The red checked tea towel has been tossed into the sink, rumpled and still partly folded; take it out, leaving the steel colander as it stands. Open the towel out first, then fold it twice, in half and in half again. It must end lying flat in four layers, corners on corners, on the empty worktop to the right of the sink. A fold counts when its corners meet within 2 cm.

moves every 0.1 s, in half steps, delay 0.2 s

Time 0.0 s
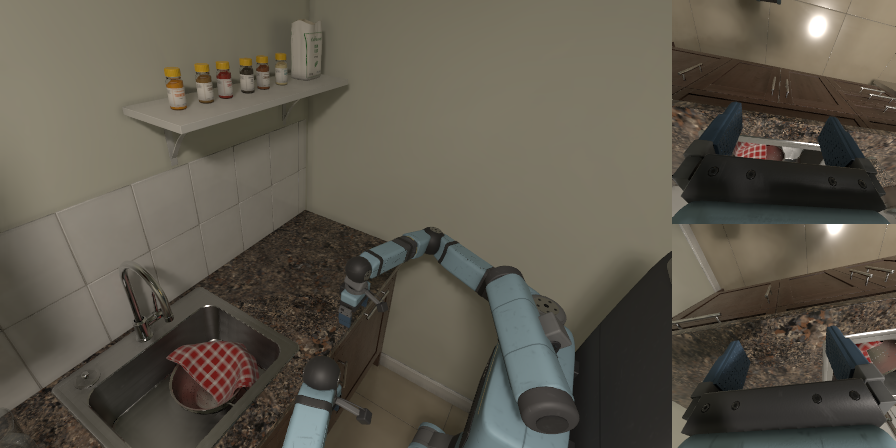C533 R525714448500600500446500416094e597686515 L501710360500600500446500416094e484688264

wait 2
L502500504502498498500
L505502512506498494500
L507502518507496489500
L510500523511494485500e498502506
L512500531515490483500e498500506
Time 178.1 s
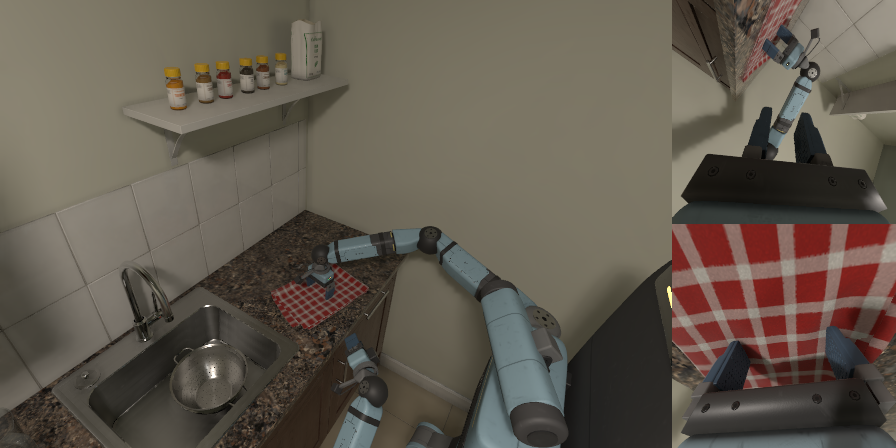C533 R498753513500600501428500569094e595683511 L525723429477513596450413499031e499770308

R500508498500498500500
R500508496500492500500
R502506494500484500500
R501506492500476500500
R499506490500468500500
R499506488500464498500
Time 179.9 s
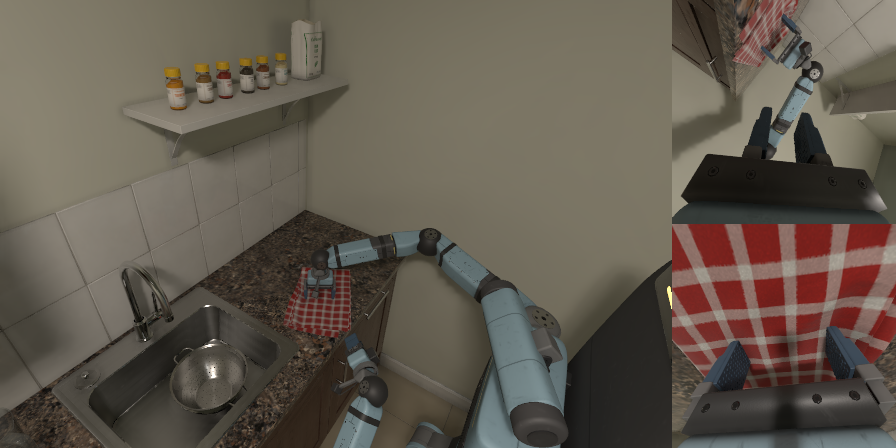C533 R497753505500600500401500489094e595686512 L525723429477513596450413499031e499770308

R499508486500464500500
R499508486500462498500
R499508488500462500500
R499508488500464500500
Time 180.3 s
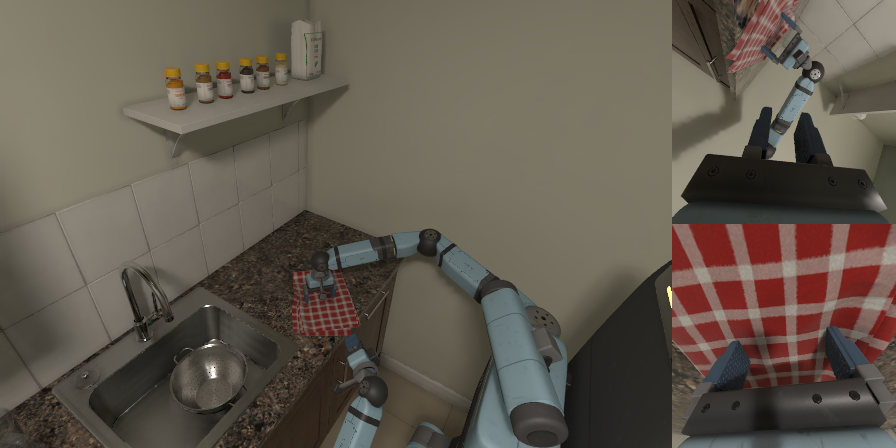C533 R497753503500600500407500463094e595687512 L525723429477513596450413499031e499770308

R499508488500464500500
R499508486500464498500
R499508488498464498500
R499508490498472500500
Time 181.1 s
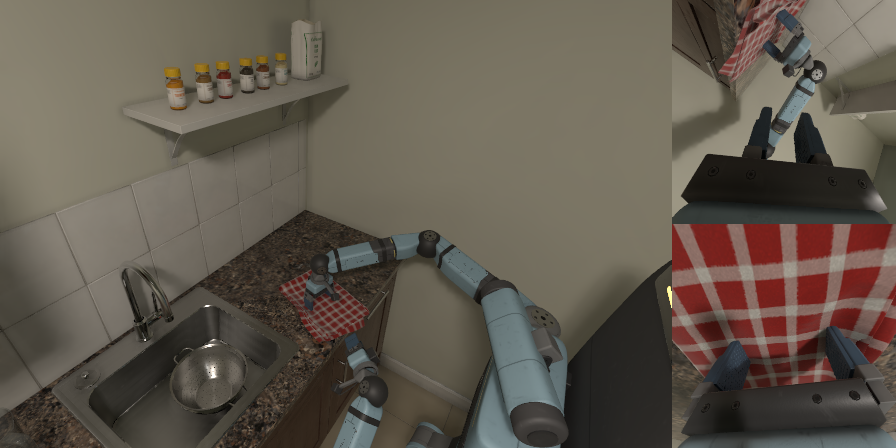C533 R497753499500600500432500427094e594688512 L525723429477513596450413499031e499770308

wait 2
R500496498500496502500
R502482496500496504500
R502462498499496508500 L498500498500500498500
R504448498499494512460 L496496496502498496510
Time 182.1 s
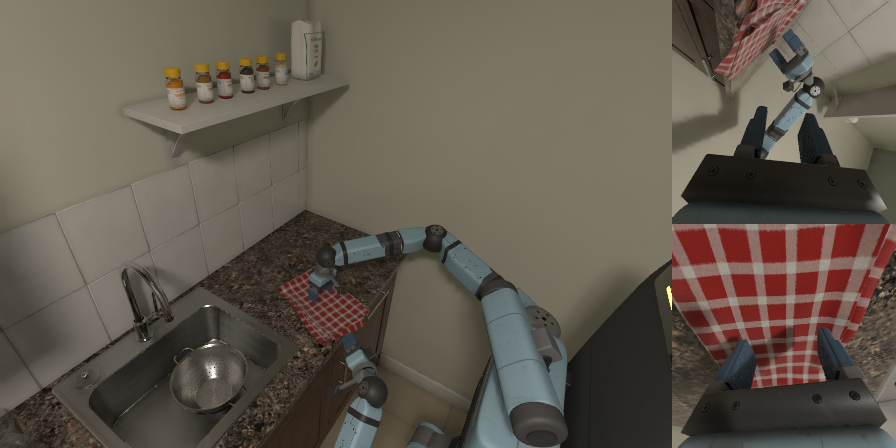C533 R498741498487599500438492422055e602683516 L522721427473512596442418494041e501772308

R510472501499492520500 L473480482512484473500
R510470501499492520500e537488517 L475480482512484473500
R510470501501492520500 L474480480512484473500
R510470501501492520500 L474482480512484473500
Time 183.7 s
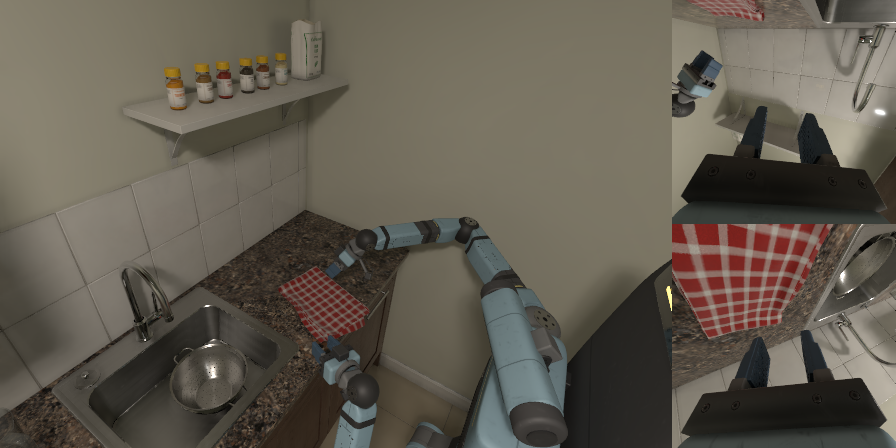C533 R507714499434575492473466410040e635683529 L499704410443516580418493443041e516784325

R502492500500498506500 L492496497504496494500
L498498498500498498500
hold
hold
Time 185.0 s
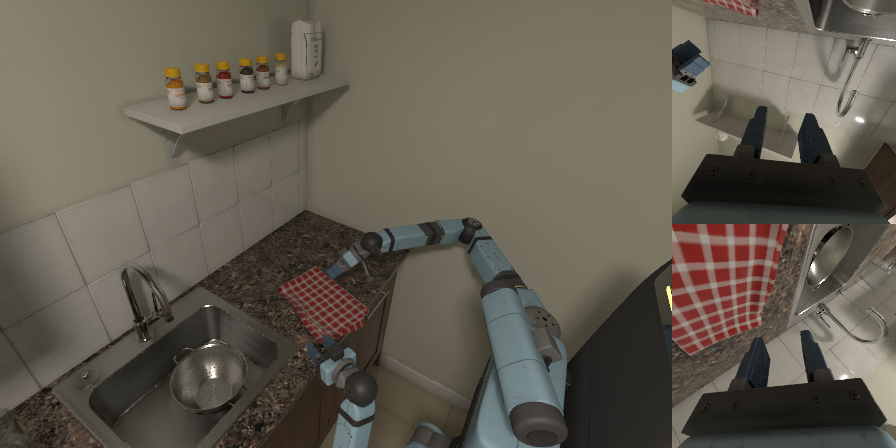C533 R506711489425562476477441423040e637684530 L497703409440518578420500440041e516784328

R499484428434510509500e498516502
R501478426428510507500e498518502
R503474430420512506500e498520502
R507468435412512504500e498522502
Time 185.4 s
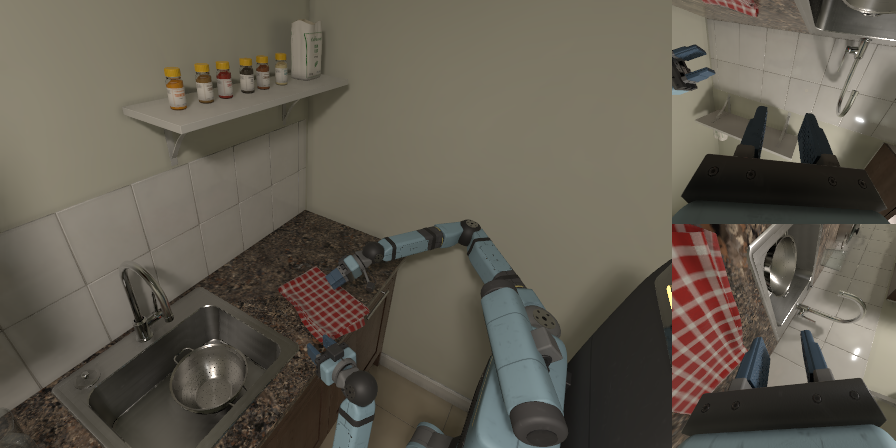C533 R506708473419540457477411461040e636687530 L497703409440518578420500440041e516784328

R512466443406512501500
R515464453402512497500
R515464465397512495500
R518468479393512494500e500534504
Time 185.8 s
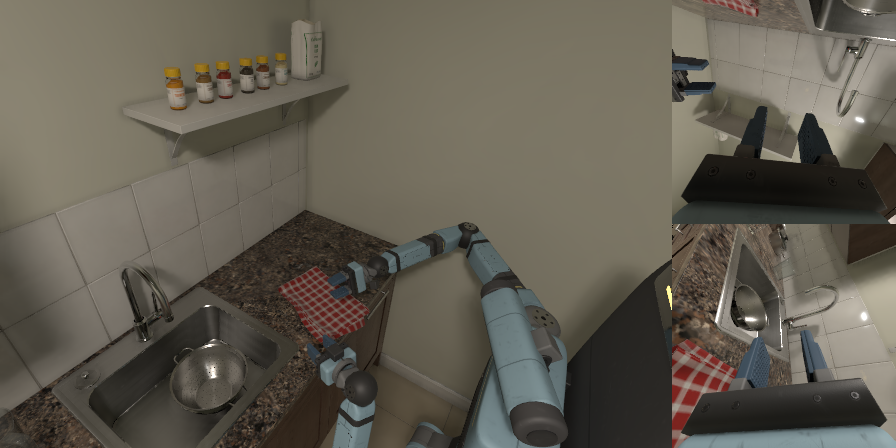C533 R508700460414505450477408531040e636690530 L497703409440518578420500440041e516784328

R522476494391512492500e496530500
R523482506391512492500e496526500
R525492518391512494500e500526502
R528506528393514494500e496526498 L500502500
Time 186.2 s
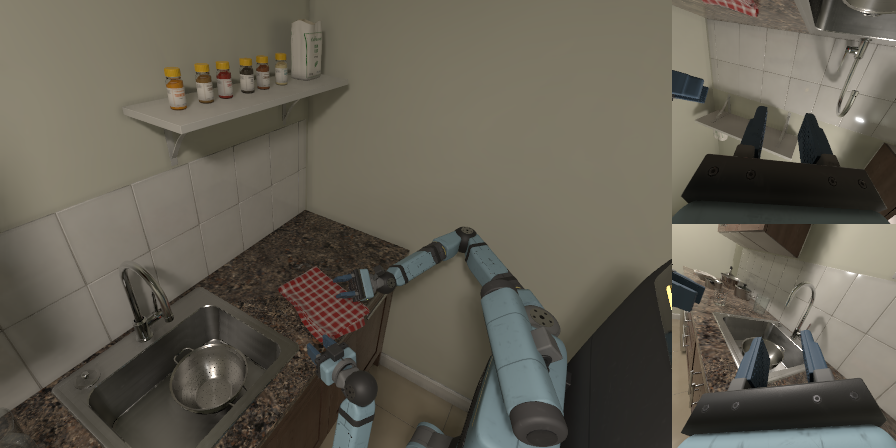C533 R512694458409474468479462590040e636696531 L497703409440518578420500440041e517783327

R531518536397516495500e498524500 Le498502502
R537526539402520497500e498522500
R541538539406522497500e498522500
R543544539412524500500e496516500
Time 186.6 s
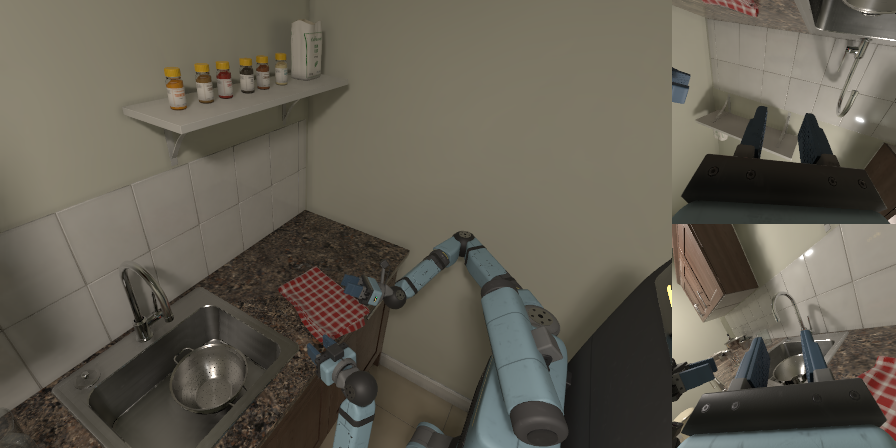C533 R519698466406466505491539592040e636702531 L497703409440518578420500440041e517784327

R547552539420526502500e498518500
R553552534426528501500e500522500
R556552530434528503500e500520498
R556550526444528504500e500514498
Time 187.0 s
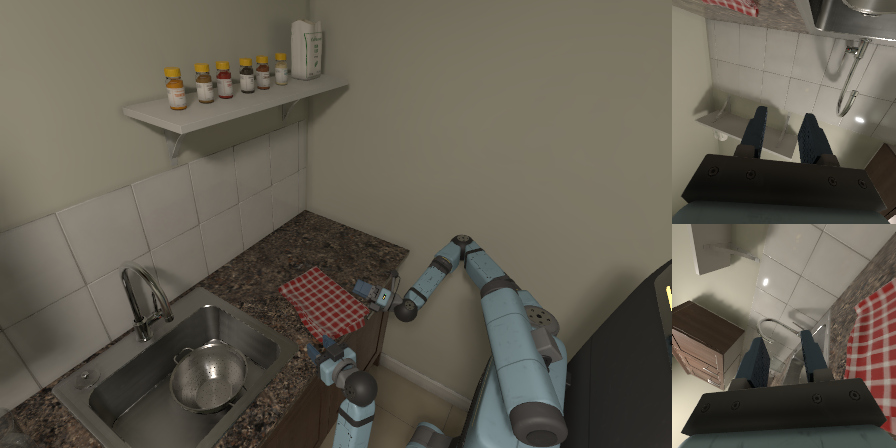C533 R530708474411480540504586551040e636706531 L497703409440518578420500440041e516784328

R554548522452528504500e498512498
R551544516458528503500e496512500
R547536513466524502500e498514498
R543528509474522502500e498508500
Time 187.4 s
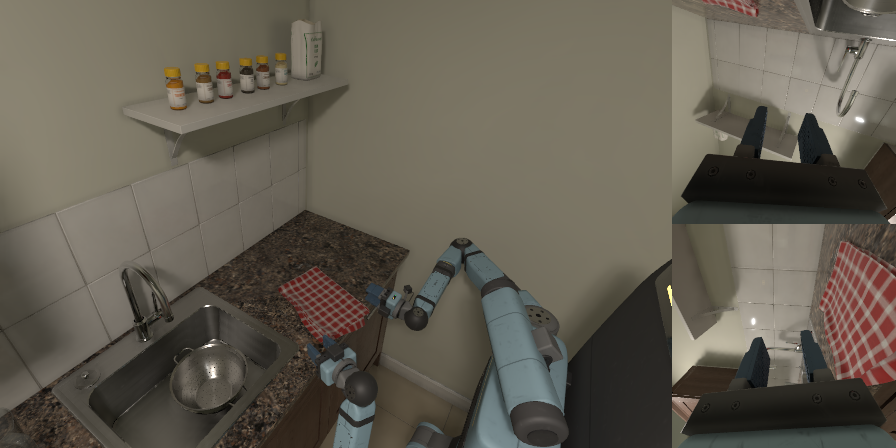C533 R542719479422497563507599513040e636709531 L497703409440518578420500440041e517784328

R537522507480518501500e498506498
R527516506486514501500e498504498
R516512505490510501500e498506498
R508506501e498502498
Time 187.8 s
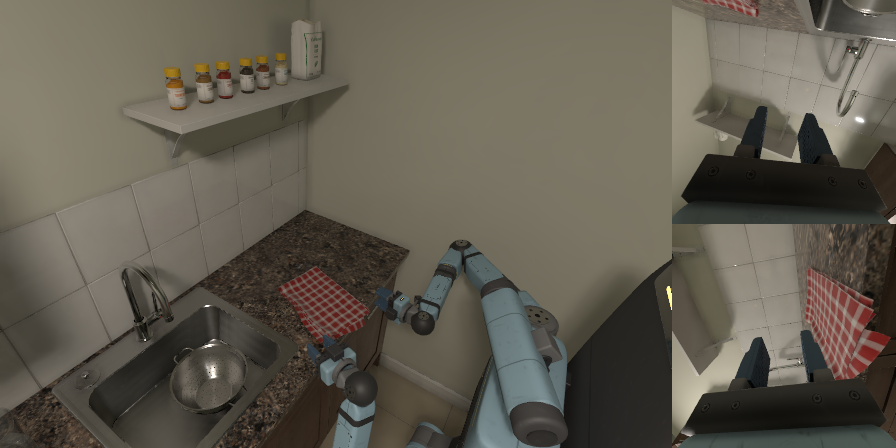C533 R551724481431507572506600496040e636711531 L497703409440518578420500440041e516784328

R502502500498502500500
R500500500
hold
hold
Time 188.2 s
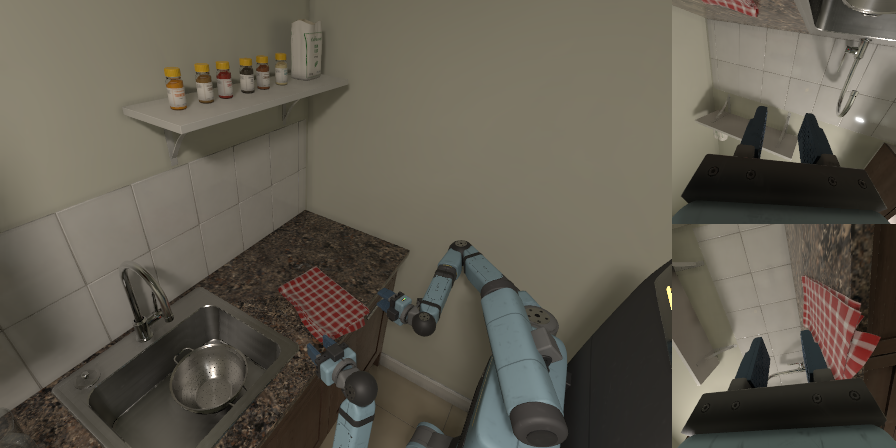C533 R552725481433509574506600493040e636711531 L497703409440518578420500440041e516784328

R500510500
R500524500
R500542500502500502500
R500554500
R500560500502500502500e498526498
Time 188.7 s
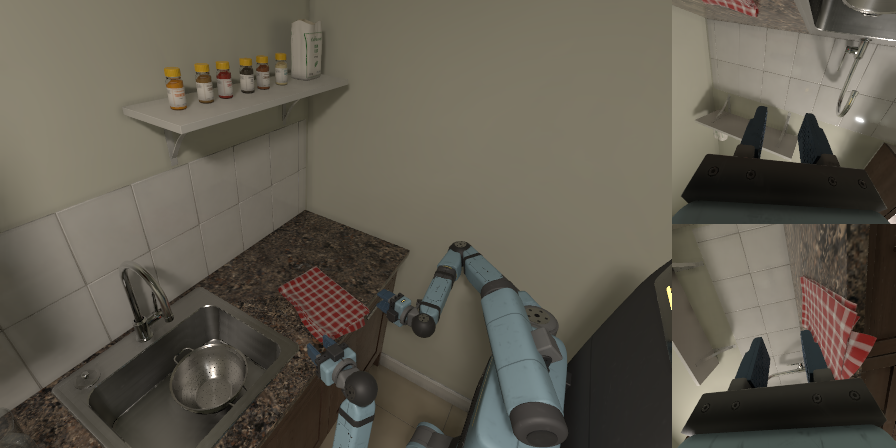C533 R552729481433509574506600494040e636714530 L497703409440518578420500440041e516784328

R500562500502498502500e496522494
R500562500502498502500
R500558500502500502500
R500546500
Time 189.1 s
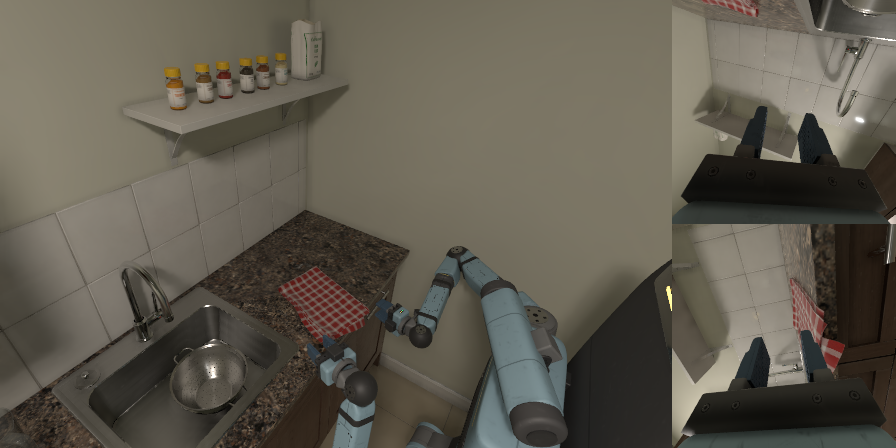C533 R552742481432506573504600496040e636720529 L497703409440518578420500440041e516784328

R500530500
R502516498
hold
R500500500
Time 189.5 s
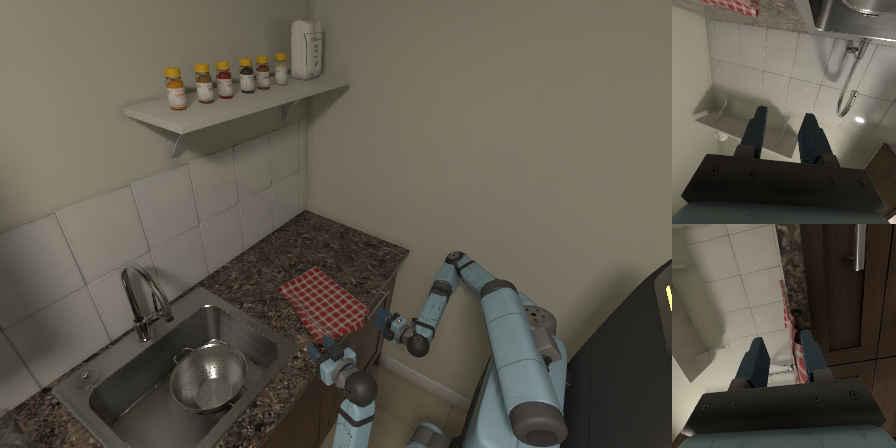C533 R552751481433505574503600496040e635724528 L497703409440518578420500440041e516784328

hold
R498500502500500500486
R496500504
R494502506
R491502511
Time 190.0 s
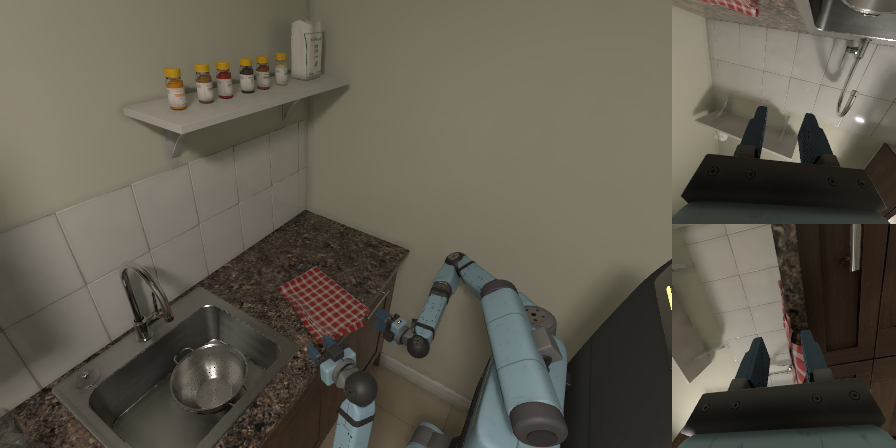C533 R552751481432505574503600496040e635724529 L497703409440518578420500440041e516784328

R485504515
R483504517e500488504
R485504517
R485504517
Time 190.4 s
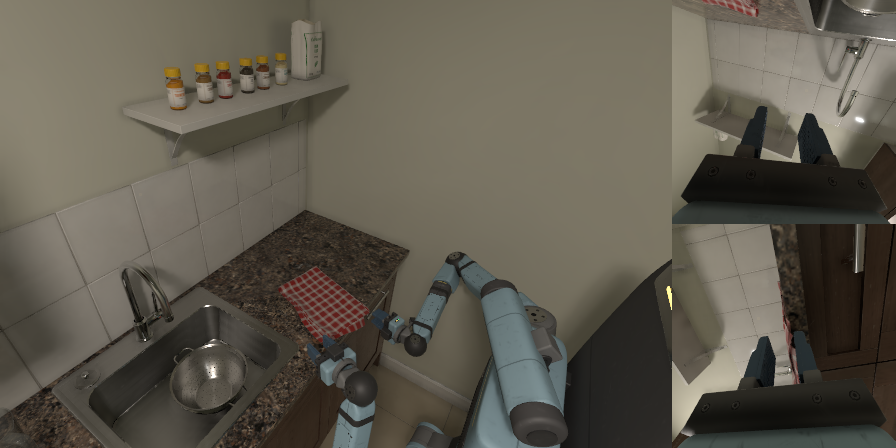C533 R549752484432505574503600496026e636723529 L497703409440518578420500440041e516784328

R485504517
R489502513
R492502507
R496502504
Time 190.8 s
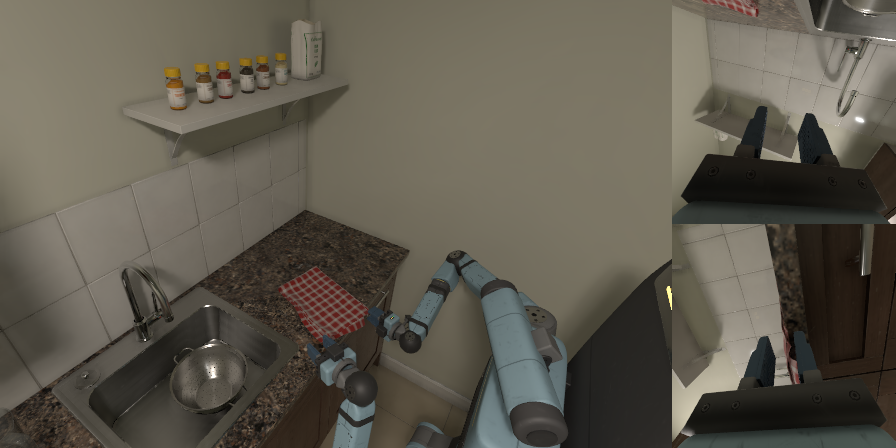C533 R546753487433505574503600496026e636722529 L497703409440518578420500439041e516784328

R498500502
hold
hold
R500496500
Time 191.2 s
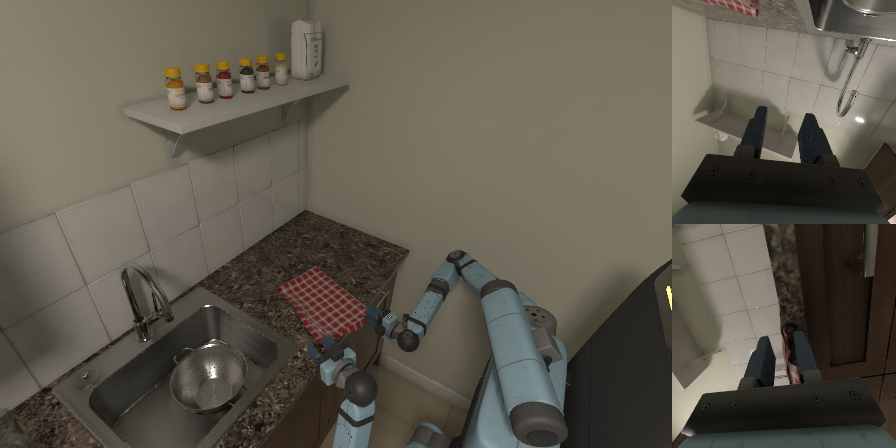C533 R545753488432505574503600496026e636722529 L497703409440518578420500440041e516784328

R500492500
R500488500
R500484500
R500482502
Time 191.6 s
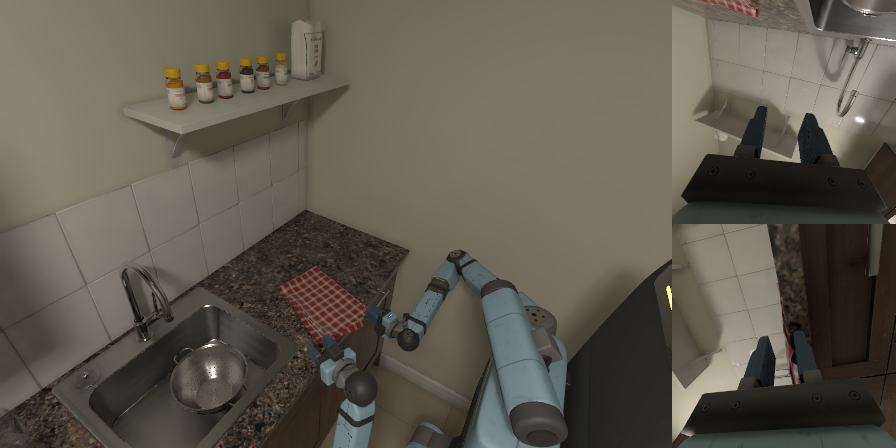C533 R545751488432505574503600496026e636722529 L497703409440518578420500440041e516784328

R498482502
R498486502
R498490502
hold
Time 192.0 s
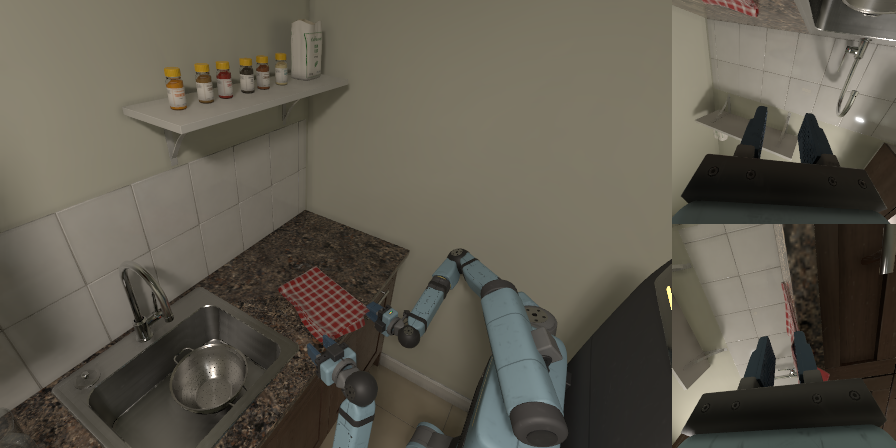C533 R545748488432505574504600496026e637720530 L497703409440518578420500440041e516784328

hold
hold
R498500502
R496498504
R492498507
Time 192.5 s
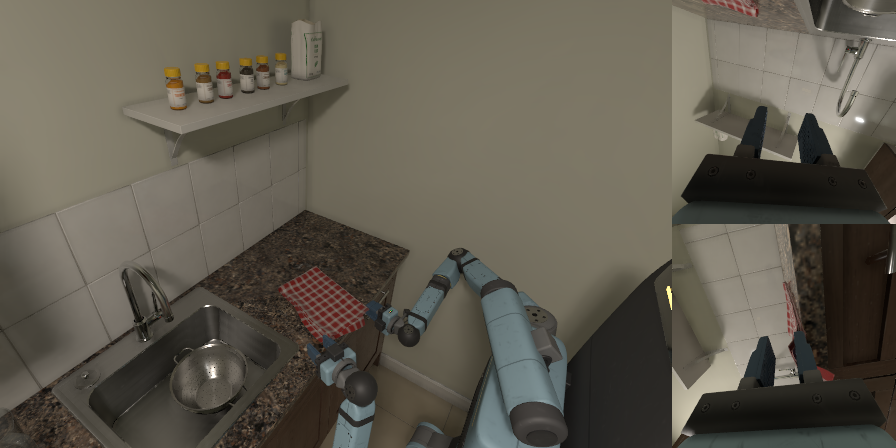C533 R544747489432505574503600496026e637720530 L497703409440518578420500440041e516784328

R491500509
R489500511e496490500
R491500511500502500500
R493498509
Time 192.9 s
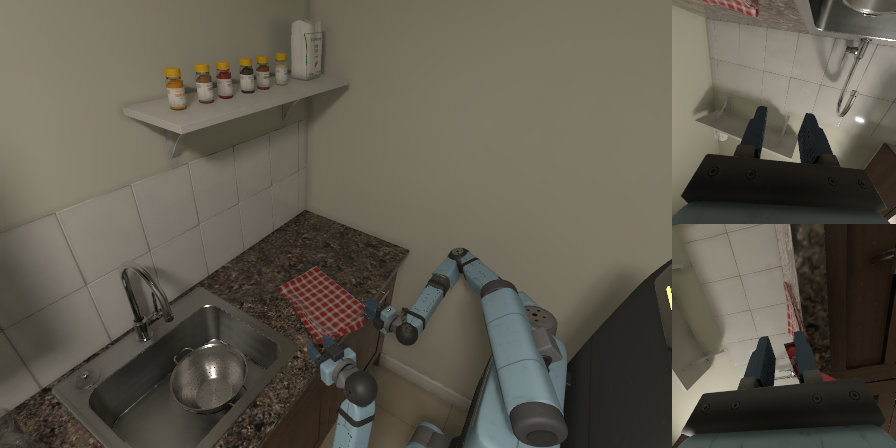C533 R543747491433505574503600496026e637719530 L497703409440518578420500439041e516784328

R494500506
hold
hold
hold
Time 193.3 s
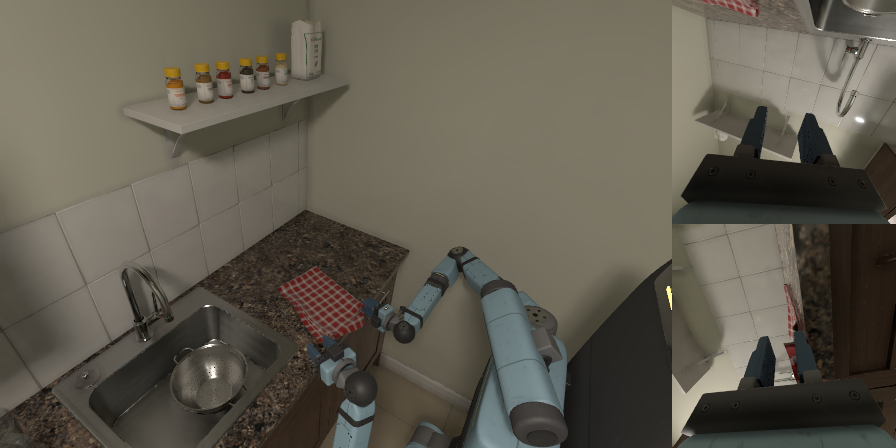C533 R541747492433505574503600496026e637718530 L497703409440518578420500440041e516784328

hold
R500500500496500496500
R498500500489498491500
R498500502483498485500
R498500504478500480500
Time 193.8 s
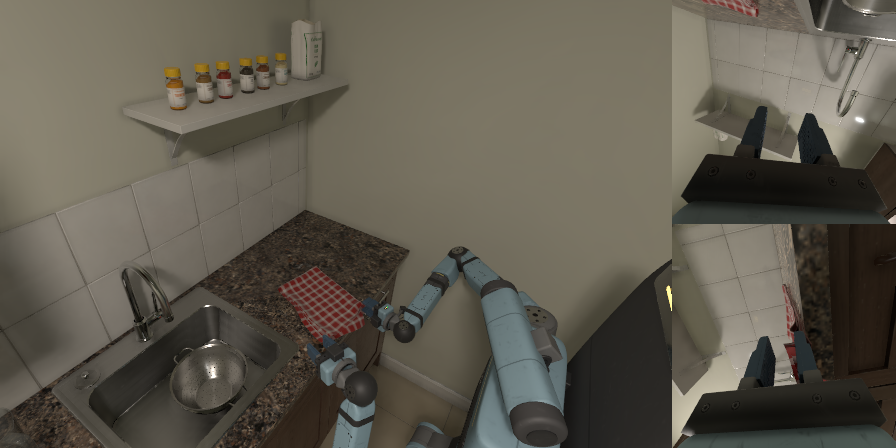C533 R541747492433510574507599492026e637718530 L497703409440518578420500440041e516784328

R498502504476500478500
R498504502476500478500
R498504502476500478500
R496502502476500478500e502476504
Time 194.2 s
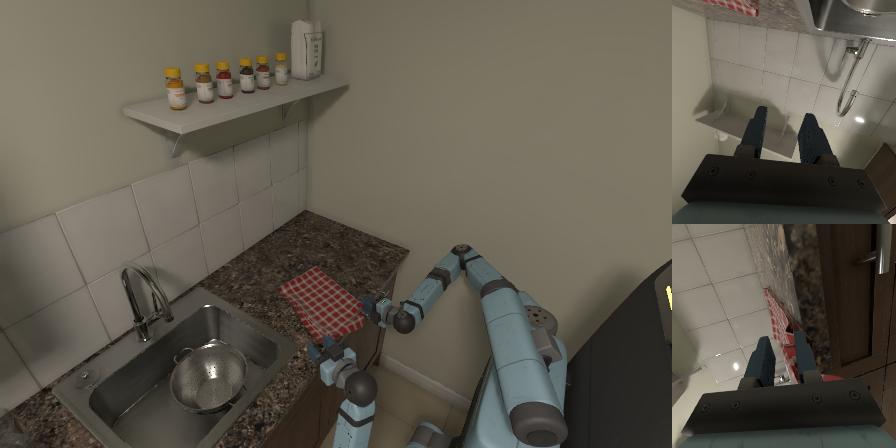C533 R541747493436533570522594476026e640715531 L497703409440518578420500440041e516784328

R496504502476500478500
R498506502476500478500
R498506502476500478500
R498506502476500478500
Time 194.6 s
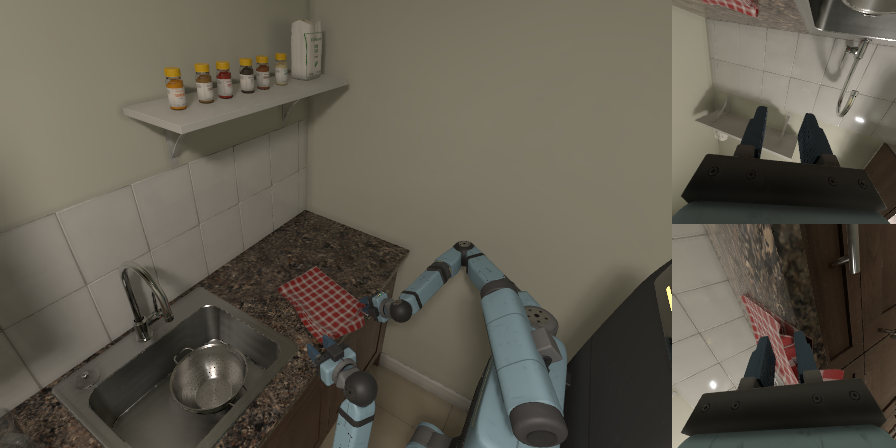C533 R540748493444555562537583459026e640711531 L497703409440518578420500439041e516784328

R498506502474500478500
R498508502476500480500
R498506502483500483500
R500502500487500489500
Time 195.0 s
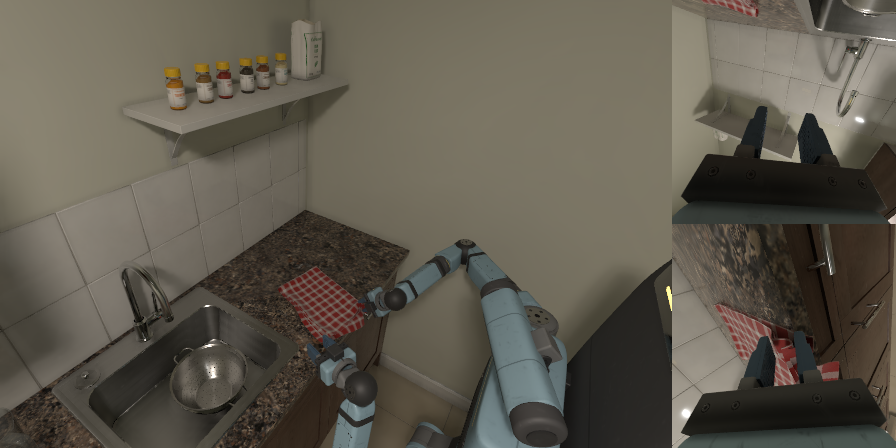C533 R540750494455574550550567445026e640710532 L497703409440518578420500439041e516784328

R500502500
hold
hold
hold
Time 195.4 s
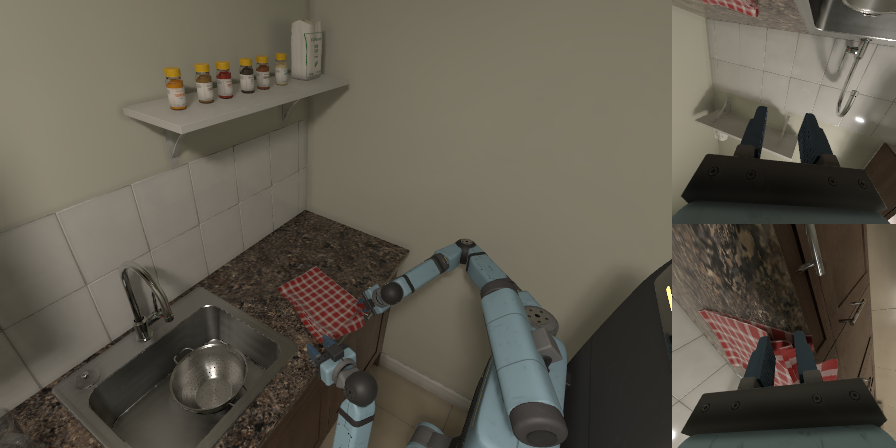C533 R540750494458579545553562442026e640710532 L497703409440518578420500440041e516784328

hold
R502500500
R504500498
R506502494
R507502491
R506502494
R504500496
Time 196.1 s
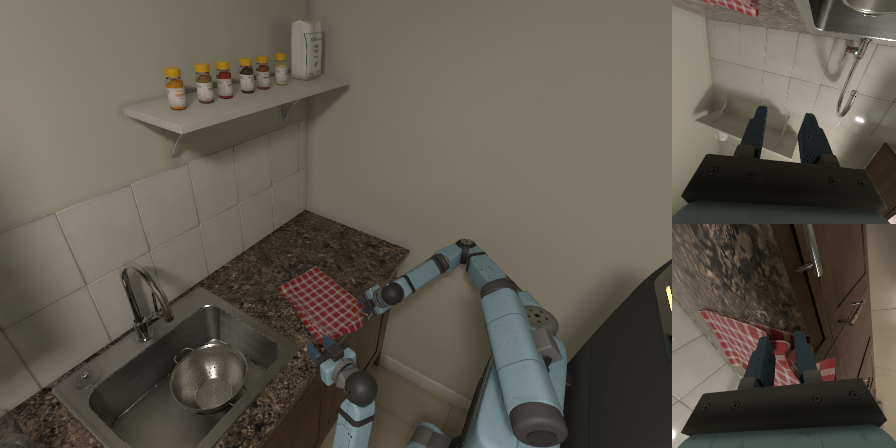C533 R541750493458579545553562442026e640710532 L497703409440518578420500440041e516784328

hold
hold
hold
R502502500500500498490
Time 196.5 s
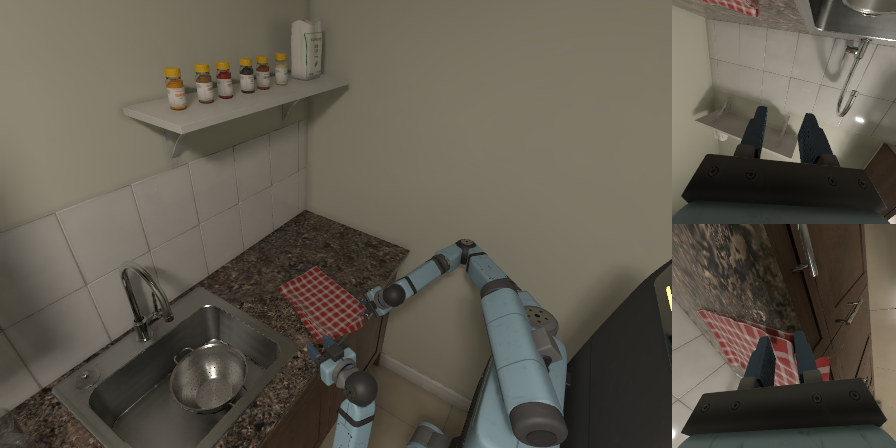C533 R541750492458579545553562442026e640710532 L497703409440518578420500440041e516784328

R502504498
R504504496
R504506496500500500484
R504506496
R504506496
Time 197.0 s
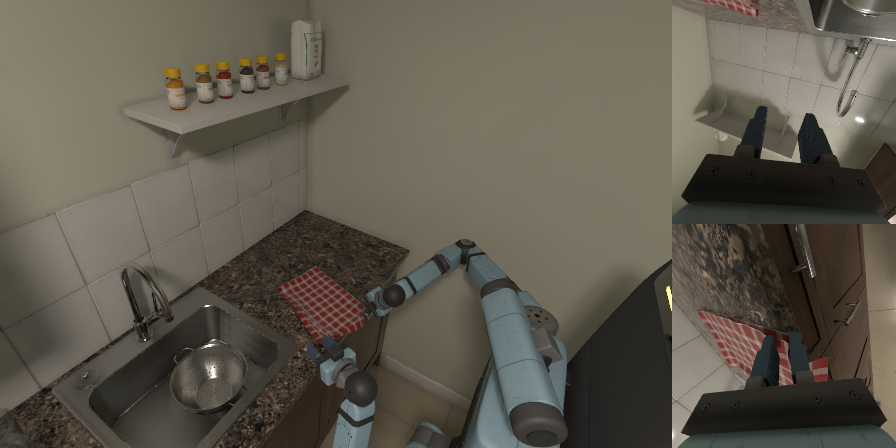C533 R542751491459579545553561442007e640710532 L497703409440518578420500440041e516784328

R504504496
hold
hold
hold
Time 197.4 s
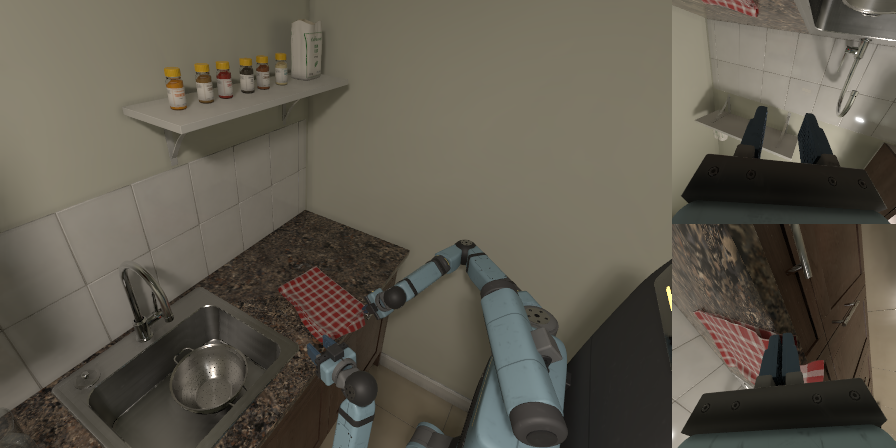C533 R543752491459579545553561442003e640711531 L497703409440518578420500440041e516784328

hold
R500490502e502488502
R498476502
R496460504500500502500
R494448506
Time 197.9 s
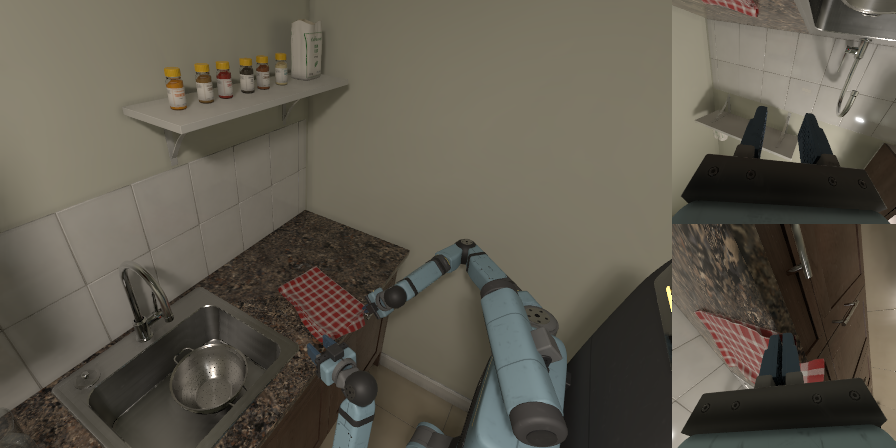C533 R543750491459579545553561442003e640709532 L497703409440518578420500440041e516784328

R491438513502498502500
R483432517504498504500
R476428524504498506500
R472424528507496508500e500466500
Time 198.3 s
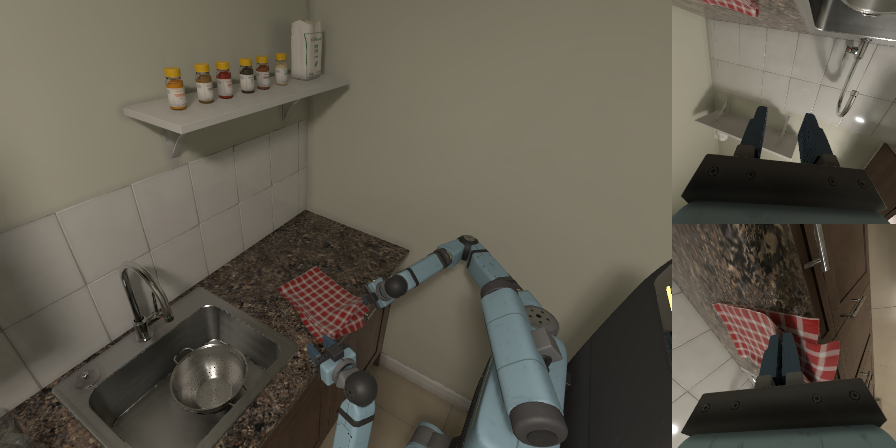C533 R540737493457578546553563443003e641704532 L497703409440518578420500439041e516784328

R472422528509494507500e498462498
R470422530509496507500
R470422528507496508500
R474422528507496508500
